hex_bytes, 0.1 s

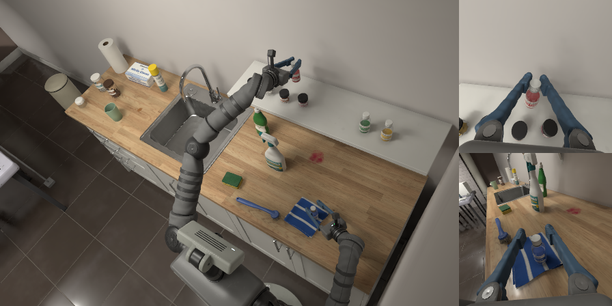R 27 1497 661, -48 28 83, 87 0 50, 45. L 23 1044 1100, 57 36 73, 79 0 -62, 16. Camera 2527, -19 81 55, 97 23 0

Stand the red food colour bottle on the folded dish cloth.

85787879B7617FB828A3578B8266E07927EF83DE96
